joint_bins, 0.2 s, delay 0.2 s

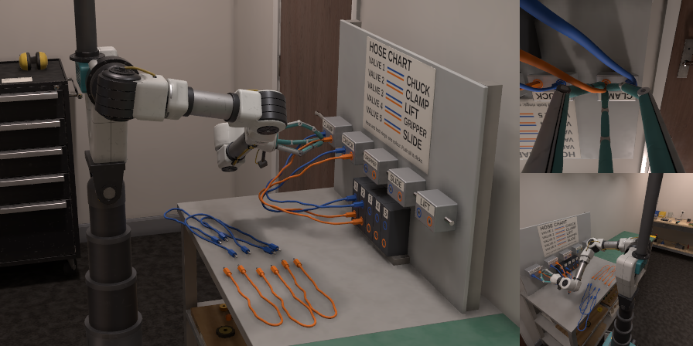R joints 81 0 -128 94 -1 -95 67, 670 147 214, 99 0 -12, 6 87 50, 4, tips 0 -9 200, 3 5 200, -10 2 201. Torso joints 457. Base. Camera -234 -2191 1025, 28 90 -34, 96 -29 1

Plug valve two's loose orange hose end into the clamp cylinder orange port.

128 128 128 128 128 128 128 13 128 130 128 134 132 129 130 129 127 128 128 128 128
